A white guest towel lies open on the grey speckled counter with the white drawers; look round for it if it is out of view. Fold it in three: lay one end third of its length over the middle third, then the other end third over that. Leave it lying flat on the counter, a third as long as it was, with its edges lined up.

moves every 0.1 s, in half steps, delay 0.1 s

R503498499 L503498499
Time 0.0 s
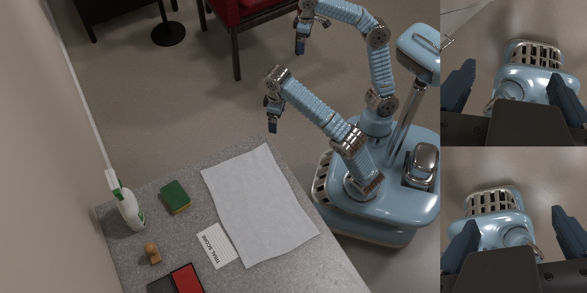C557 R551841591497600501533500594094e620823583 L516841495499600499533501594094e575823458

R503492499 L503492499
R501482498e498486499 L501482498e499486502
R500466500e498468499 L500466500e499468502
R500452500e500454500 L500452500e500454500
R503440499e494450499 L503440499e497450505
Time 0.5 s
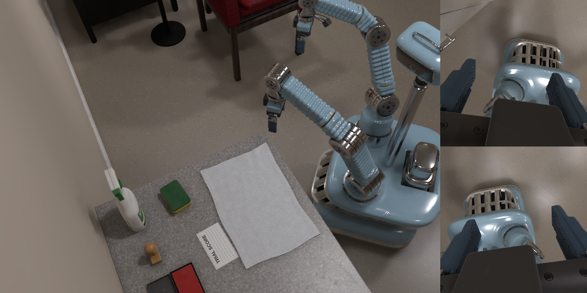C557 R551837591497600501533500594094e619818583 L516837495499600499533501594094e575819458

R503436499e493450492 L503436499e500450509
R501438498e495448493 L502438501e502448508
R501446498e498450499 L502446501e499450502
R502448501e498450503 L500448500e498450499
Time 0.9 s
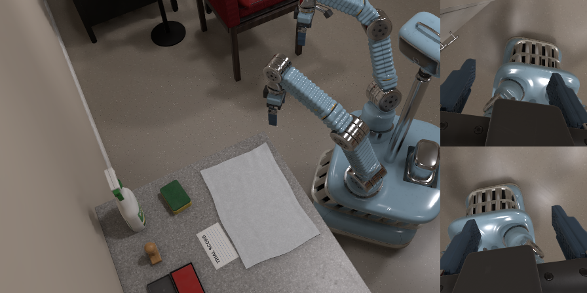C557 R551827591497600501533500594094e619811582 L516827495499600499533501595094e575811460

R502446501e500450500 L501446498e500450500
R503446499e500450500 L503444499e500450500
R501446498e498450499 L503446499e500450500
R502450501e500452507 L501452498e496452495
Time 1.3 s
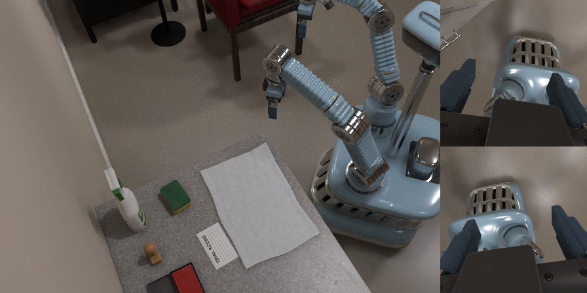C557 R551817591497600501533500594094e619801582 L516817495499600499533501594094e575801459

R500462500e505452507 L500462500e500454491
R503478499 L502478501
L503490499
R503496499
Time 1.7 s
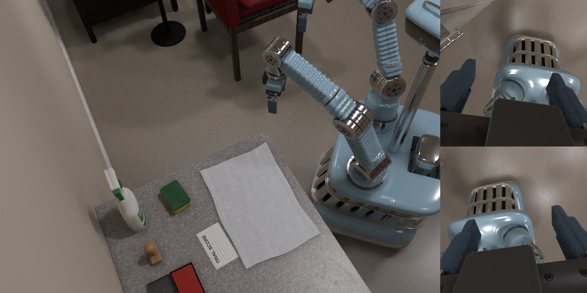C557 R551810591497600501533500594094e620793583 L516810495499600499533501594094e575793458

hold
hold
L499494495501494503500
L494490487500488504494
